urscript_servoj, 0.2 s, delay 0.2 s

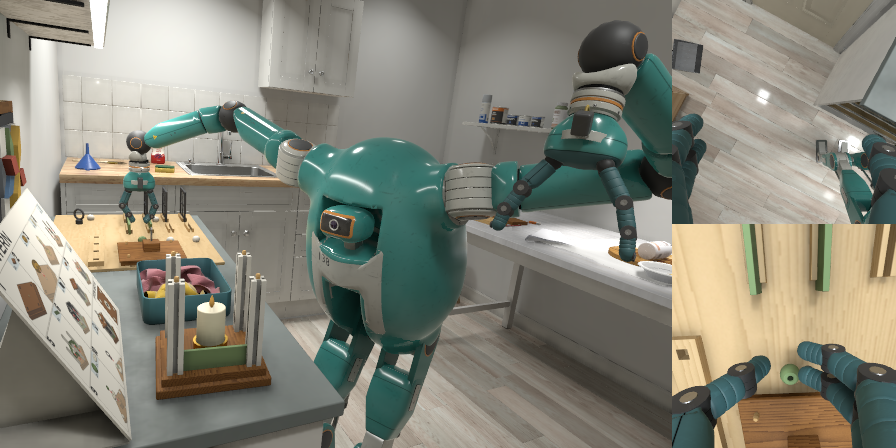R joints 91 124 -115 72 -57 67 -19, 196 -754 79, 0 0 -100, -91 42 0, 22, tips 0 -20 145, 12 19 146, -12 19 146. L joints 117 125 -68 117 -66 100 -67, 325 453 338, 30 0 -95, 0 -100 0, 126, tips 0 75 145, 12 -74 147, -12 -74 147. Torso joints 454. Base. Camera 932 559 451, -78 -58 -23, -61 78 10
servoj([1.5952, 2.1590, -2.0103, 1.2511, -1.0017, 1.1627, -0.3301]) # right
rq_move(211) # right
set_thumb([0.000, -0.020, 0.145]) # right
set_index([0.012, 0.019, 0.146]) # right
set_middle([-0.012, 0.019, 0.146]) # right
servoj([2.0345, 2.1731, -1.1783, 2.0346, -1.1595, 1.7410, -1.1688]) # left
rq_move(0) # left
set_thumb([0.000, 0.075, 0.145]) # left
set_index([0.012, -0.074, 0.147]) # left
set_middle([-0.012, -0.074, 0.147]) # left
set_torso([0.454])
set_base([0.000, 0.000, 0.0000])

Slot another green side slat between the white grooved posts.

servoj([1.5944, 2.1589, -2.0136, 1.2479, -1.0002, 1.1607, -0.3345]) # right
set_index([0.012, 0.020, 0.146]) # right
set_middle([-0.012, 0.020, 0.146]) # right
servoj([2.0374, 2.1744, -1.1729, 2.0411, -1.1568, 1.7450, -1.1620]) # left
set_base([-0.022, -0.024, -0.0029])
